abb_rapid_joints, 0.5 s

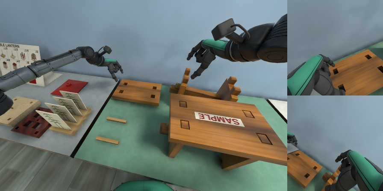R joints 106 78 -83 135 -120 60 -110, 479 -177 1142, 33 25 -91, 94 -2 33, 51, tips 15 2 125, 15 92 126, 6 43 74, -10 40 66, -21 39 59. L joints 88 40 -86 68 96 -47 18, 666 157 975, -8 -37 -93, -98 22 0, 51, tips 15 -2 124, 15 -92 126, 6 -44 74, -10 -41 66, -22 -39 59. Torso joints 273. Base. Head 0 39. Camera 126 6 1331, 71 0 -70, 0 -100 0
T_ROB_R: MoveAbsJ [106.2,78.3,-83.4,134.8,-119.7,60.0,-110.1], vmax, fine, tool0;
T_ROB_R: g_MoveTo 50.9;
T_ROB_R: Set_thumb [15.2,1.8,124.7];
T_ROB_R: Set_index [14.9,92.0,125.5];
T_ROB_R: Set_middle [6.4,43.4,74.3];
T_ROB_R: Set_ring [-9.7,39.8,66.0];
T_ROB_R: Set_little [-21.4,38.8,59.2];
T_ROB_L: MoveAbsJ [88.4,39.8,-85.6,67.6,95.5,-46.6,18.1], vmax, fine, tool0;
T_ROB_L: g_MoveTo 51.1;
T_ROB_L: Set_thumb [14.9,-1.7,124.4];
T_ROB_L: Set_index [14.9,-92.0,125.5];
T_ROB_L: Set_middle [5.9,-43.6,74.1];
T_ROB_L: Set_ring [-9.9,-40.7,66.3];
T_ROB_L: Set_little [-21.6,-39.4,59.2];
Set_torso [273.4];
Set_base [0.0,0.0,0.0];
Set_head [0.0,39.1];

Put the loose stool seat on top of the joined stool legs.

T_ROB_R: MoveAbsJ [106.1,78.7,-83.4,134.8,-119.6,59.7,-110.3], vmax, fine, tool0;
T_ROB_R: g_MoveTo 50.8;
T_ROB_R: Set_thumb [15.3,2.0,124.6];
T_ROB_R: Set_index [15.1,92.3,125.8];
T_ROB_R: Set_middle [5.7,43.5,74.3];
T_ROB_R: Set_ring [-9.7,39.9,65.8];
T_ROB_R: Set_little [-21.2,38.8,59.2];
T_ROB_L: MoveAbsJ [88.5,39.7,-85.7,67.6,95.3,-46.7,18.4], vmax, fine, tool0;
T_ROB_L: g_MoveTo 50.5;
T_ROB_L: Set_thumb [14.8,-1.8,124.4];
T_ROB_L: Set_index [15.0,-91.4,125.4];
T_ROB_L: Set_middle [5.7,-43.9,73.7];
T_ROB_L: Set_ring [-9.9,-40.7,66.4];
T_ROB_L: Set_little [-21.7,-39.6,59.1];
Set_base [0.0,-0.3,0.0];
